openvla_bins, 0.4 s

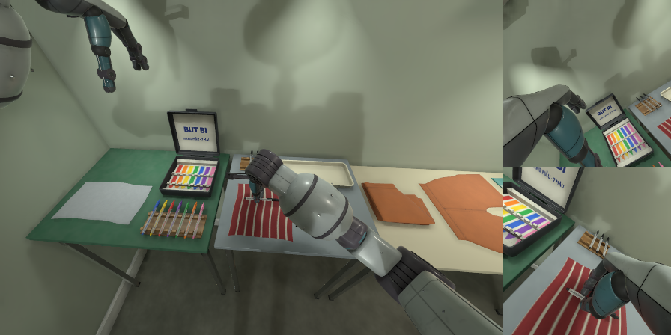R 22 115 739, -1 81 58, 11 -58 81, 4, tips 21 45 153, 30 69 155, 6 70 154. L -303 -230 454, 0 70 71, -7 71 -70, 119, tips 21 14 152, 30 -130 154, 6 -130 154. Base. Camera 643, 0 -70 -71

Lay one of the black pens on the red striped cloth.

127 130 130 128 128 128 0 128 128 128 128 128 128 128 128 128 128 128 128 128 128 128 255 128 128 128 128 128 128 128 128 128 128 128 128
